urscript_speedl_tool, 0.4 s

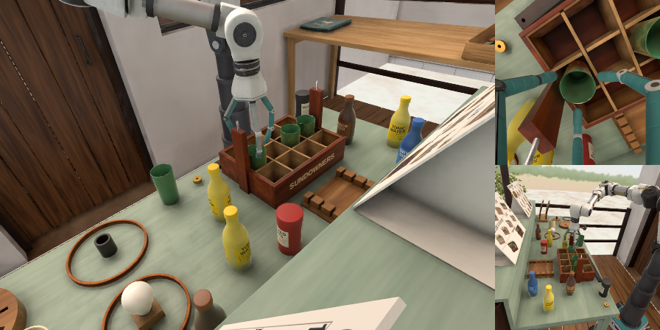R -21 435 662, 0 100 0, 95 0 -32, 70, tips 0 -41 200, 35 21 199, -36 21 200. Base. Camera 566, -6 60 80, 100 9 0

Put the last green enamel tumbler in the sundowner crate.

speedl(in_tool([0.006, -0.048, -0.190, 0.00, 0.00, 0.00]), a=5)
rq_move(153)
set_thumb([0.000, 0.000, 0.000])
set_index([0.000, 0.000, 0.000])
set_middle([0.000, 0.000, 0.000])
set_base([0.000, 0.000, 0.000])
